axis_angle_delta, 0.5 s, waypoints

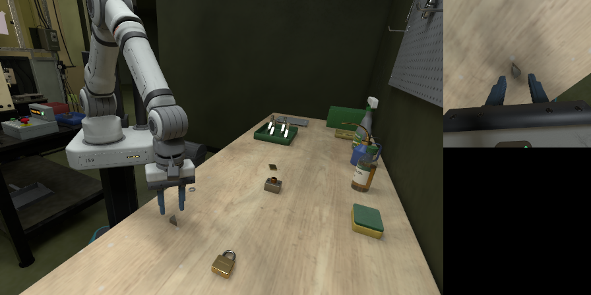R 570 226 49, 0 0 -100, 7 -100 0, 38. Camera 1048 188 409, -88 30 -38, 31 95 5

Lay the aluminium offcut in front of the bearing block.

position: 0.3 0.0 -3.7; rotation: -0.04 0.10 -0.99 0.5
